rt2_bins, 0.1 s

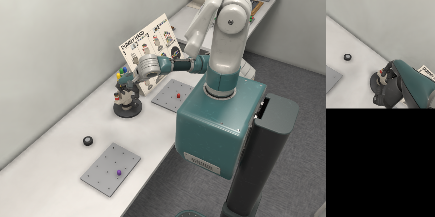R 482 -177 982, 1 0 -100, 100 -4 1, 17, tips 17 24 107, 17 70 108, 6 43 74, -10 40 66, -21 39 59. Base. Camera -84 516 1809, 35 -61 -71, -87 -50 0

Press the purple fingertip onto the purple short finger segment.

0 123 140 121 128 128 128 209 128 128 128 128 128 128 128 128 128 128 128 128 128 128 128 128 128 128
